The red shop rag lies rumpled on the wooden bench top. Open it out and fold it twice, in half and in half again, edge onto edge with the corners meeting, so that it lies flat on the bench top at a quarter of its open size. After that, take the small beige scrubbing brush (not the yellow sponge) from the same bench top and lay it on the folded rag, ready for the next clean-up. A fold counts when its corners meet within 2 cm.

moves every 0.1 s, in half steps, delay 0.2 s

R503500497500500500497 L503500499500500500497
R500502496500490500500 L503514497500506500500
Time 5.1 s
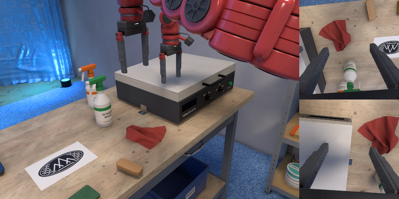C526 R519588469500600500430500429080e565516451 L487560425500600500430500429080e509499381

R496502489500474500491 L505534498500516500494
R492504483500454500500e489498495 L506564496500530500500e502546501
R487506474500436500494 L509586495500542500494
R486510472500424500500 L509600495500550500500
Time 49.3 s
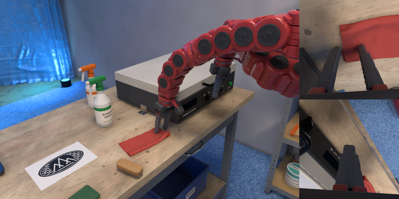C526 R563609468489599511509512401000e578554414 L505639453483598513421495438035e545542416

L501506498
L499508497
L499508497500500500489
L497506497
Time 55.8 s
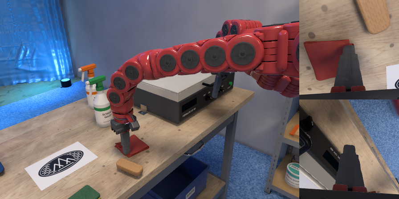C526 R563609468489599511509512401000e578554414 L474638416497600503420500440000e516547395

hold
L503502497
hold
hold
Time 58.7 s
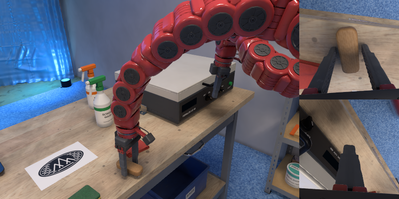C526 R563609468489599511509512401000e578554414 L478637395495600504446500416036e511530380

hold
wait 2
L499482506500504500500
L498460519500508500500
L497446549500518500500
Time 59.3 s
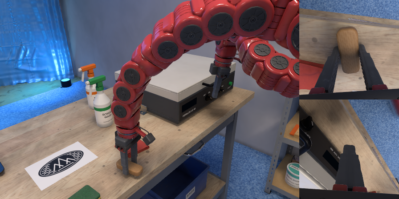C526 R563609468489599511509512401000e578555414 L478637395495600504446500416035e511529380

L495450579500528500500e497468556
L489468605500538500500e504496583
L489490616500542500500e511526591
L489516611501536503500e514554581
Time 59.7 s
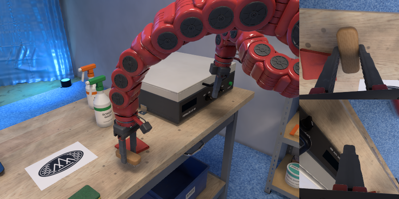C526 R563609468489599511509512401000e578554414 L477628405495600504435500424035e511524388

L492534591501526503500
L498540558
R502500496 L499538535504506502500
L503528517
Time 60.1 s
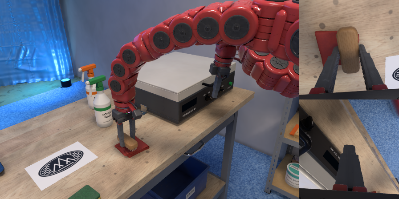C526 R563609468489599511509512401000e578554414 L474631424497600504421500439035e513536400

L503518508
hold
L502504501
hold
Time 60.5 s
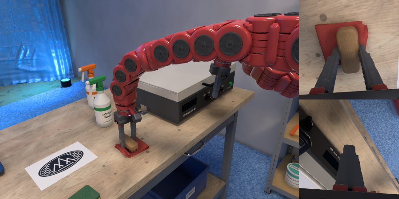C526 R563609468489599511509512401000e578554414 L474635427496600505420500440035e513541401

hold
hold
hold
L498490495
L494482493500498500500
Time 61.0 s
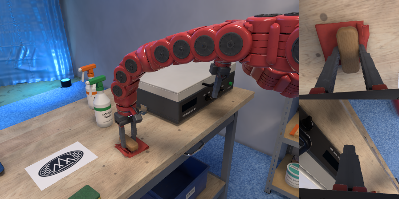C526 R563609468489599511509512401000e578554414 L475636428496600505420500440035e513541401

L486484487500496500500
L478494481500492500500
L482506487
L493514497
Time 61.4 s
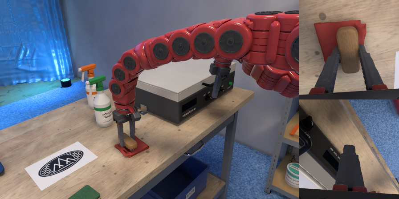C526 R563609468489599511509512401000e578554414 L472633426496600505422500438035e512540400

L507514510
L510506516
L509502513
L507504508
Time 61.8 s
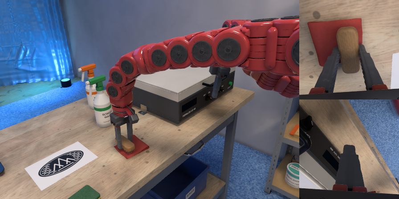C526 R563609468489599511509512401000e578554414 L471635427496600505422500437035e512544399

hold
hold
hold
hold
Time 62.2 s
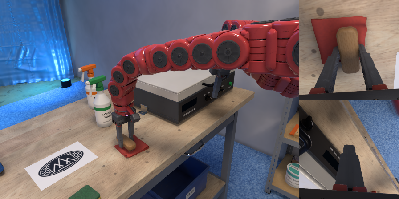C526 R563609468489599511509512401000e578554414 L472635428496600505422500437035e512545400

L503500499500500500513
L503494499500500500517
L502476496
L502452495
L500430491
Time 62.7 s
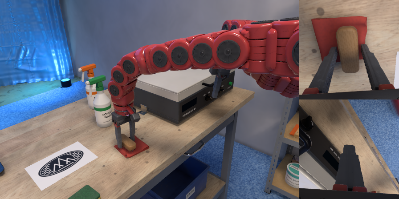C526 R563609468489599511509512401000e578554414 L472634428496600505422500437052e512543400

L500416485498500499500
L490412465496496498500e501430489
L483414446495494496500e501450478
L480426443495494496500e500468476
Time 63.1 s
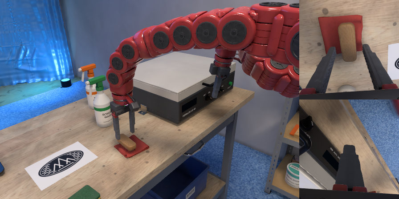C526 R563609468489599511509512401000e578554414 L472621426496600506423500437052e513528400

Re498500504 L482444448495496498500e499490482
L489468466e500502491
hold
hold
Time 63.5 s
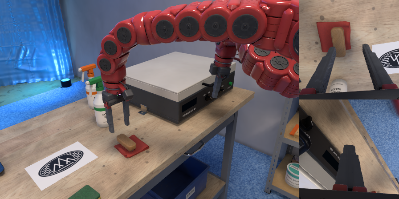C526 R563609468489599511509512401000e578555414 L469610417498600504425501434052e514524396

hold
hold
hold
hold
L503498499
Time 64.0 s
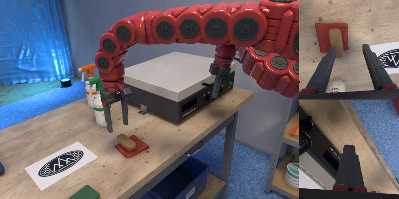C526 R563609468489599511509512401000e578554414 L469609417498600503425500434052e514524396

hold
hold
L501500498
hold
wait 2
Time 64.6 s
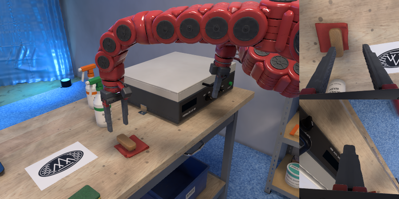C526 R563609468489599511509512401000e578554414 L468609417498600503425500434052e514524396

L495514506505500502460
L484530515511500505460
L472552522518502508460
L464564530525502513460
L462572535528502515468
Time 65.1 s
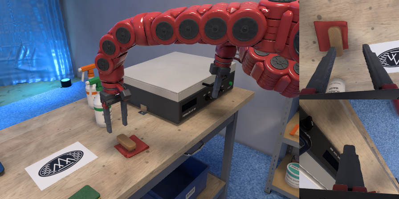C526 R563609468489599511509512401000e578554414 L467612418496600506425501434039e511527395

L464574536528502515500
L474570532521502512500
L488572527
L501566522
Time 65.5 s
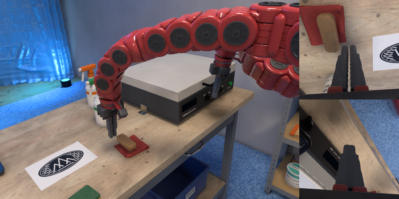C526 R563609468489599511509512401000e578554414 L459625425488597522423505436000e507535392

L504558520
L508542512504500502500
L508530506
L506514505
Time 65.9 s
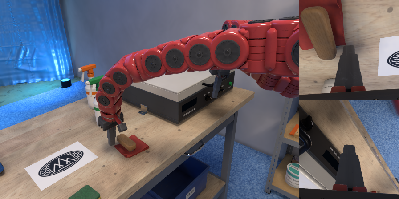C526 R563609468489599511509512401000e578554414 L459637429487596524423505436000e507549391

L505506504
L504502506
L505498504
L502484501
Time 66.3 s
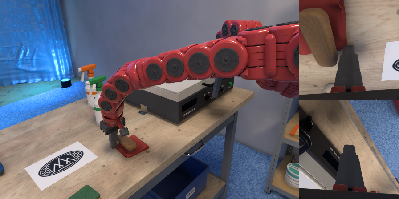C526 R563609468489599511509512401000e578554414 L459639430487596525423506436000e507550391

L500464496
L497434483
L499414473497500501540
L513412462489498495540
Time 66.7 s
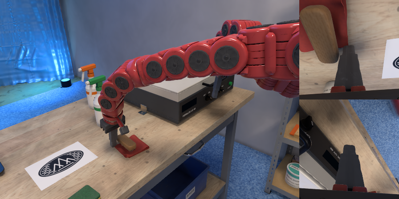C526 R563609468489599511509512401000e578554414 L459635430486596525423506436000e507543392

L524418456480498491540
L531426452473496488534
L531430451472496485500
L528440458475496487500e515484516
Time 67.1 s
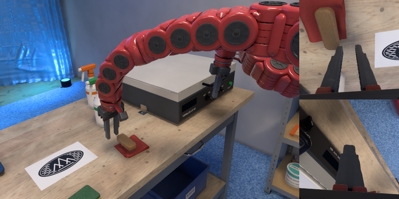C526 R563609468489599511509512401000e578554414 L462620424489598519424504436038e510528393

L519452467480498491500
L514474480
L505488489493498497500
hold
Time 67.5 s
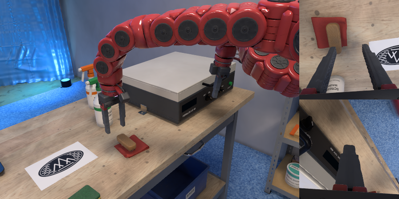C526 R563609468489599511509512401000e578554414 L466610417496600506425501434050e513525395

L500500496498500499500
hold
hold
L510516511501502503500
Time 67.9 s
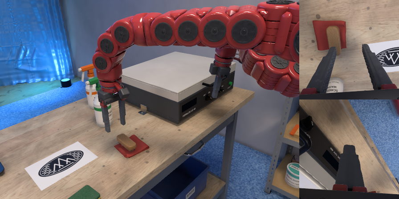C526 R563609468489599511509512401000e578554414 L466609416497600504425500434050e513526395

L517534525501504503505
L527558541503508503500
L533570548505510504500
L531576543505510502500
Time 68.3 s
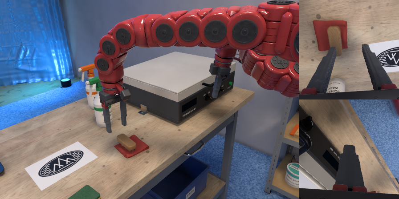C526 R563609468489599511509512401000e578554414 L468613420496600504424500435050e514528397

L520570533
L510564518
L505558509
L503550503501500503500
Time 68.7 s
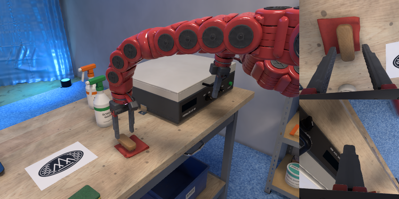C526 R563609468489599511509512401000e578554414 L473626427496600506421500439055e515537400

L503536503503500503460
L504522502501500503460
L503512499502500501460
L503506499500500500460
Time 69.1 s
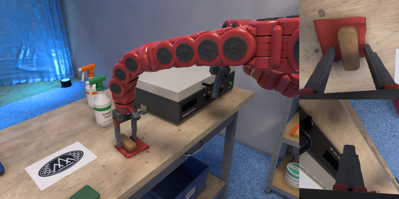C526 R563609468489599511509512401000e578554414 L473634428494600507421500439051e515544400

L503504497500500500490
L503504497500500500490
L503504499500500500490
hold
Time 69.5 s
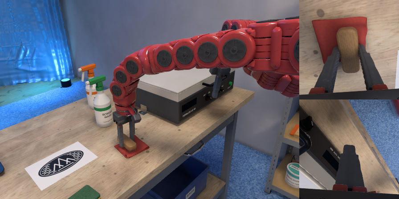C526 R563609468489599511509512401000e578554414 L473635428494600507421499439035e515544400

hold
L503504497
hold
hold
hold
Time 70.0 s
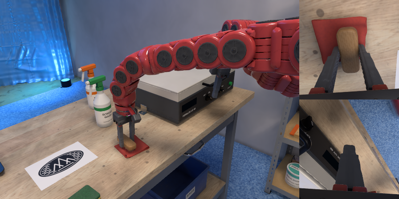C526 R563609468489599511509512401000e578554414 L473635428494600507421499439035e515545400

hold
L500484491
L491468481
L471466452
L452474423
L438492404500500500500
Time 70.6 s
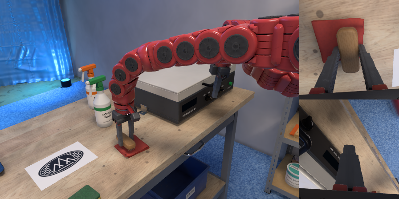C526 R563609468489599511509512401000e578554414 L471631425494600507421500439036e514540399

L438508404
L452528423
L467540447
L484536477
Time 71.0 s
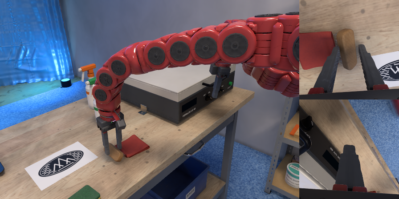C526 R563609468489599511509512401000e578554414 L460632408495600507421500439037e506541388

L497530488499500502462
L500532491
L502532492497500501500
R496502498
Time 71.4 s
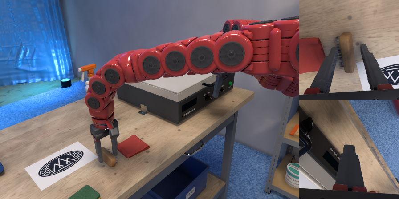C526 R564609468489599511509512401000e578554414 L459633407495600508420501439041e503544385

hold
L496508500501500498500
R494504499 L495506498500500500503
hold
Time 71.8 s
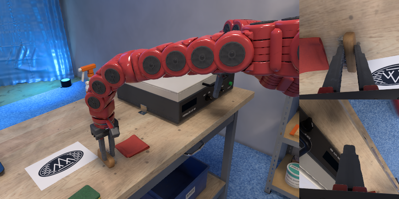C526 R564609468489599511509512401000e578554414 L459633407496600509421502439020e503544385

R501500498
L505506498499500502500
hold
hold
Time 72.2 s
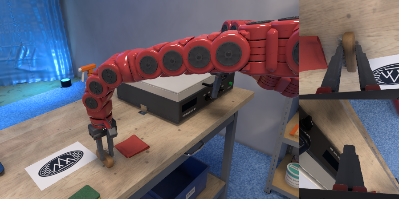C526 R563609468489599511509512401000e578554414 L458633407496600509421502439023e503543385

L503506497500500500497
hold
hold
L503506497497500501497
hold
